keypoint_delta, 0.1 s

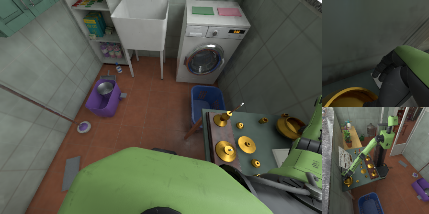R 752 551 129, 7 100 0, 51 -4 -86, 50, tips 15 14 124, 21 79 126, 4 80 125, -12 80 122. Base. Camera 670, 0 88 48, 100 0 0

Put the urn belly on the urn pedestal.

R504518501499499496501499508t500500500i500501499m500500500r500500500
